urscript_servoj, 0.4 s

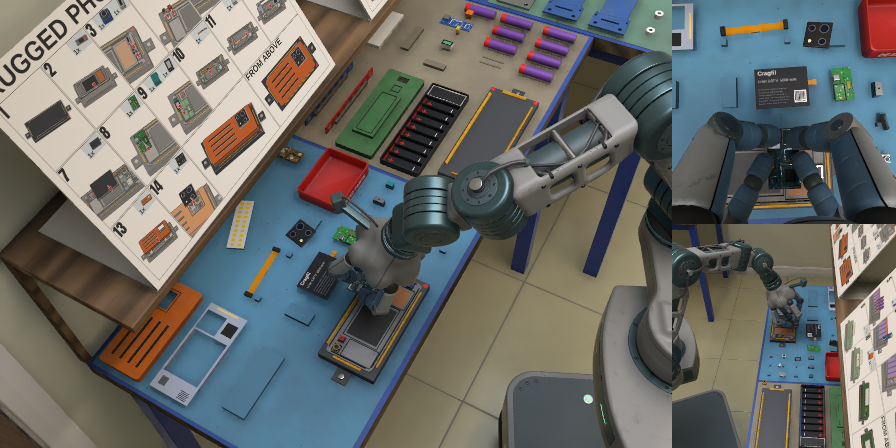R joints 90 -117 24 94 29 43 166, 533 -64 67, 38 -19 -90, -89 -34 -31, 24, tips 0 -17 154, 14 0 152, 0 26 157, -29 0 157. Torso joints 484. Base. Camera 434 551 1061, 12 -58 -81, -99 -10 -8
servoj([1.5719, -2.0501, 0.4163, 1.6321, 0.5007, 0.7569, 2.9006])
rq_move(217)
set_thumb([0.000, -0.017, 0.154])
set_index([0.014, 0.000, 0.152])
set_middle([0.000, 0.026, 0.157])
set_ring([-0.029, 0.000, 0.157])
set_torso([0.484])
set_base([0.000, 0.000, 0.0000])

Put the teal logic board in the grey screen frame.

servoj([1.6480, -2.1189, 0.3718, 1.7411, 0.4695, 0.7079, 2.9445])
rq_move(240)
set_thumb([0.000, -0.018, 0.154])
set_index([0.015, 0.000, 0.152])
set_middle([0.000, 0.015, 0.152])
set_ring([-0.017, 0.000, 0.152])
set_base([0.000, 0.000, 0.0001])
